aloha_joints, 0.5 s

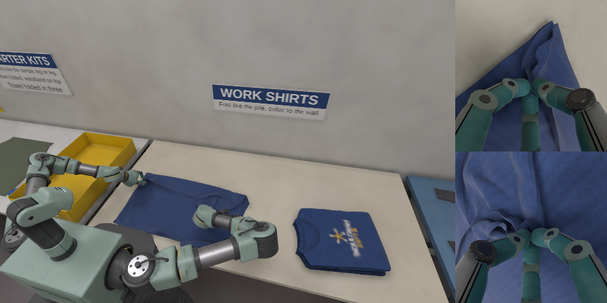R joints 92 64 -118 135 -159 65 72, 445 -248 38, 50 18 -85, -87 5 -50, 1, tips 0 -8 149, 8 4 149, -7 4 149. L joints 98 42 -125 108 -149 50 80, 594 205 36, 57 -15 -81, 82 5 57, 2, tips 0 9 148, 7 -5 149, -8 -6 148. Torso joints 325. Base. Camera -148 -550 1045, 72 22 -66, 25 -97 -4
[1.704, 0.737, -2.185, 1.883, -2.608, 0.871, 1.389, 0.01, 0.000, 0.009, 0.148, 0.007, -0.005, 0.149, -0.008, -0.006, 0.148, 1.602, 1.111, -2.068, 2.356, -2.769, 1.128, 1.255, 0.01, 0.000, -0.008, 0.149, 0.008, 0.004, 0.149, -0.007, 0.004, 0.149, 0.325, 0.000, 0.000, 0.000]

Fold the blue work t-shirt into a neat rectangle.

[1.697, 0.736, -2.185, 1.880, -2.613, 0.870, 1.392, 0.13, 0.000, -0.013, 0.136, -0.016, 0.010, 0.130, 0.017, 0.009, 0.131, 1.658, 1.127, -2.091, 2.331, -2.704, 1.114, 1.196, 0.14, 0.000, 0.013, 0.136, -0.018, -0.010, 0.130, 0.018, -0.010, 0.129, 0.328, 0.000, 0.000, 0.000]
